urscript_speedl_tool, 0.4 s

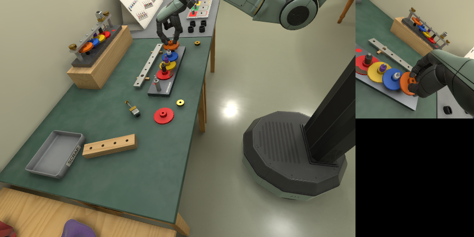R -92 398 754, -6 100 1, -97 -6 22, 14, tips 20 39 148, 31 73 150, 8 71 149, -14 52 67. Base. Camera 1310, -12 78 61, 99 15 0

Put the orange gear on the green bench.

speedl(in_tool([0.000, 0.001, -0.027, 0.00, 0.00, 0.00]), a=5)
rq_move(254)
set_thumb([0.000, 0.000, 0.000])
set_index([0.000, 0.000, 0.000])
set_middle([0.000, 0.000, 0.000])
set_ring([0.000, 0.000, 0.000])
set_base([0.000, 0.000, 0.000])
